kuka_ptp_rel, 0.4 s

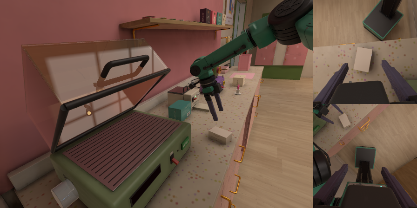R joints 134 10 -72 82 134 -115 90, 329 34 498, 0 0 -100, 0 -100 0, 80. L joints 113 -10 136 75 58 78 -2, 513 237 146, -16 -28 -95, -72 69 -9, 80. Torso joints 888. Camera -57 586 466, 92 -12 -38, -16 -98 -9

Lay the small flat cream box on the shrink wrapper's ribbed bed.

R: PTP_REL {A1 0.13, A2 -0.06, A3 0.07, A4 -0.05, A5 0.10, A6 -0.06, A7 0.10}
L: PTP_REL {A1 -14.12, A2 0.75, A3 -3.07, A4 -18.39, A5 -0.47, A6 2.04, A7 0.35}
L: GRIP(80.0)
